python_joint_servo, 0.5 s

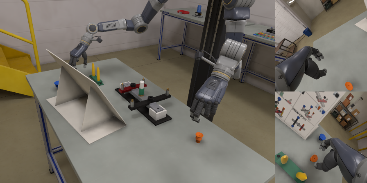R joints 63 40 -61 61 55 -52 -34, 553 -394 85, 0 0 -100, 97 25 0, 52, tips 15 14 125, 23 80 126, 6 81 125, -10 41 66, -22 39 60. L joints 73 12 -39 109 18 -82 -14, 420 400 193, 0 0 -100, -97 -25 0, 37, tips 15 -21 124, 24 -73 125, 6 -73 125, -10 -40 66, -21 -39 60. Torso joints 769. Base. Camera 962 792 635, -50 -71 -50, -83 55 5
right.servo_j([1.100, 0.701, -1.071, 1.073, 0.957, -0.913, -0.599])
right.gripper.move(0.052)
right.move_thumb(0.015, 0.014, 0.125)
right.move_index(0.023, 0.080, 0.126)
right.move_middle(0.006, 0.081, 0.125)
right.move_ring(-0.010, 0.041, 0.066)
right.move_little(-0.022, 0.039, 0.060)
left.servo_j([1.272, 0.206, -0.680, 1.899, 0.316, -1.426, -0.251])
left.gripper.move(0.037)
left.move_thumb(0.015, -0.021, 0.124)
left.move_index(0.024, -0.073, 0.125)
left.move_middle(0.006, -0.073, 0.125)
left.move_ring(-0.010, -0.040, 0.066)
left.move_little(-0.021, -0.039, 0.060)
torso.move(0.769)
base.move(0.000, 0.000, 0.000)

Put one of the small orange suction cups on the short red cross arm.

right.servo_j([1.046, 0.669, -1.046, 0.914, 1.019, -0.804, -0.742])
right.move_thumb(0.015, 0.013, 0.125)
right.move_middle(0.006, 0.081, 0.126)
right.move_ring(-0.010, 0.041, 0.065)
right.move_little(-0.021, 0.039, 0.060)
left.move_index(0.024, -0.074, 0.126)
left.move_middle(0.006, -0.072, 0.125)
left.move_ring(-0.010, -0.040, 0.065)
